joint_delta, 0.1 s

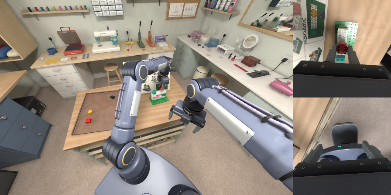R joints -79 24 -36 99 -1 75 44, 307 28 262, 0 0 -100, 0 -100 0, 110. L joints 3 47 -1 59 -20 74 -36, 608 285 134, -1 0 -100, -60 -80 0, 30. Torso joints 530. Base. Camera 37 45 691, 54 37 -75, 57 -82 0

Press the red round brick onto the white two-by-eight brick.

L499517500490500493505472 B500500500
